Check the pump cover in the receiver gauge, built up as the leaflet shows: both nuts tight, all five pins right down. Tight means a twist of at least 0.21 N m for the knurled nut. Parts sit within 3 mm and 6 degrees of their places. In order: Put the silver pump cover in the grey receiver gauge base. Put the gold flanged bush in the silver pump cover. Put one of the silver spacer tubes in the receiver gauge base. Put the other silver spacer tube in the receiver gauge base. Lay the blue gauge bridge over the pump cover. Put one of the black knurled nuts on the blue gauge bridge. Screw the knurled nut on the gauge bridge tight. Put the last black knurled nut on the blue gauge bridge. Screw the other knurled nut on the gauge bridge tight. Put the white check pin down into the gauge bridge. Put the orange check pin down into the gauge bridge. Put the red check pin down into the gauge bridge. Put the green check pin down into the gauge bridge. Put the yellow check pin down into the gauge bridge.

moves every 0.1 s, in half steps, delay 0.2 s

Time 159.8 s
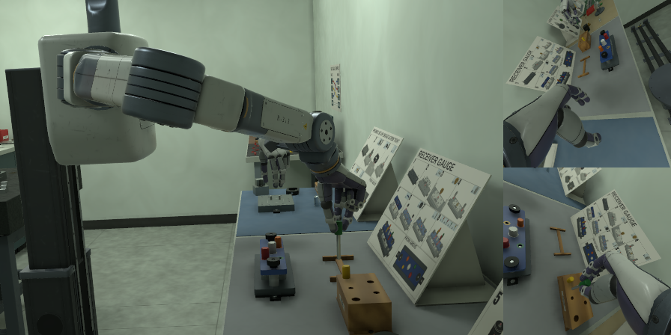C509 R537572510500600500566500575007t515536624i523556625m506560625r490542556l478542551e471502431 L513577653500600500459500591068t515495624i523412625m506412625r490460565l478461559e434498699

R442500587m500491496
R440500587502498501500
R440500587
R443504584
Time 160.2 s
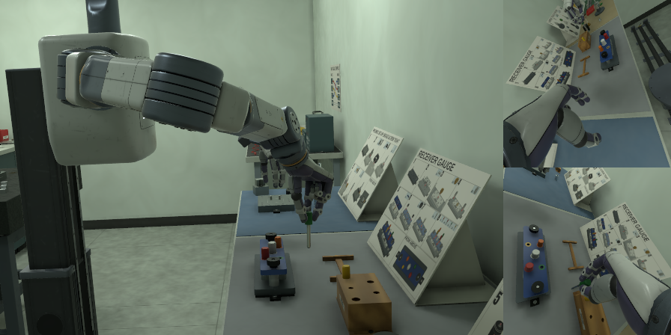C509 R524572529500600500566500575006t515537624i524555625m506560626r490543556l478542551e477504435 L513577653500600500459500591068t515495624i523412625m506412625r490460565l478461559e434498699

R450524573499500502500
R464542554e531540544
R479548529e515534527
R493540509e501526511
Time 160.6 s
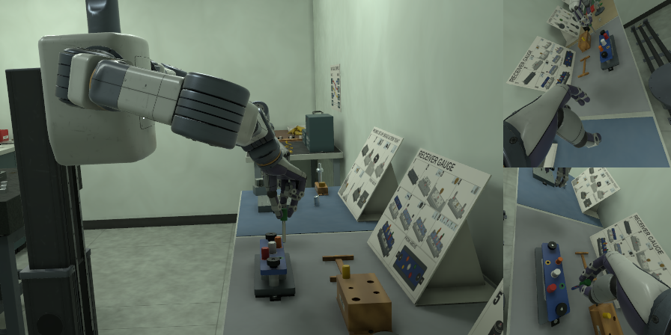C509 R513575545499600500566500575006t515537624i524555625m506560626r490543556l478542551e485511444 L513578653500600500459500591068t515495624i523412625m506412625r490460565l478461559e434498699

R498526499e497516503
R501512498e498506499
R500504500
hold
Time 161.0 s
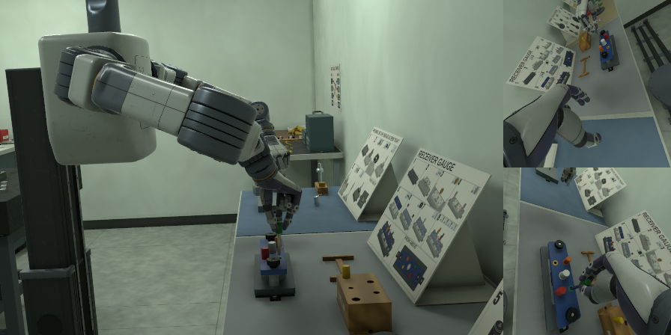C509 R511583548499600500566501575006t515537624i524555625m506560626r490543556l478542551e487516448 L513577653500600500459500591068t515495624i523412625m506412625r490460565l478461559e434498699

hold
hold
R498500499504500495500
R496500501504500493500
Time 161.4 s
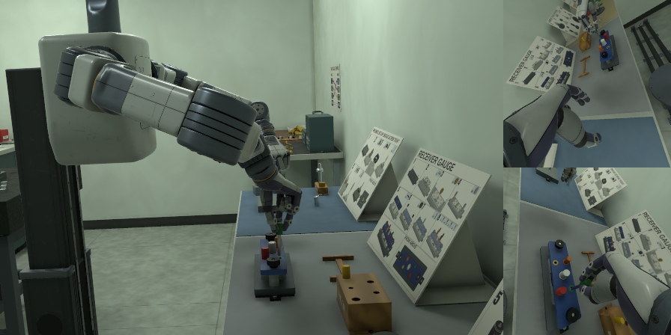C509 R511583548499600500566500575006t515537624i524555625m506560626r490543556l478542551e487517448 L513578653500600500459500591068t515495624i523412625m506412625r490460565l478461559e434498699

R496502501504500495500
R500504500
R500506500
R500506500
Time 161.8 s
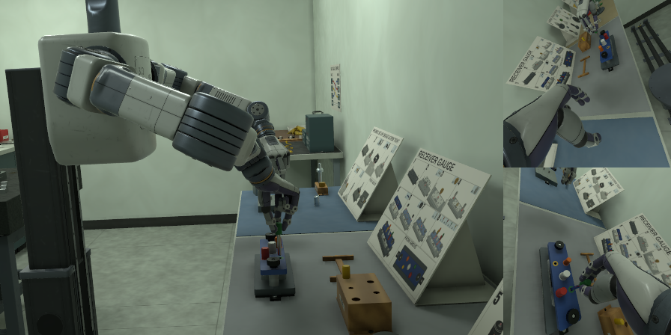C509 R511583548503600503566496575006t515537624i524555625m506560626r490543556l478542551e485518447 L513577653500600500459500591068t515495624i523412625m506412625r490460565l478461559e434498699

R500506500
R501506498
R500508500
R500510500
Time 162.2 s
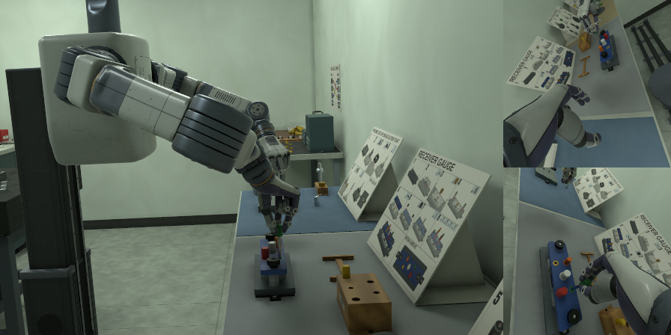C509 R511585548503600503566496575006t515537624i524555625m506560626r490543556l478542551e485519447 L513578653500600500459500591068t515495624i523412625m506412625r490460565l478461559e434498699

R500518500
R500528500
R500534500
R500534500
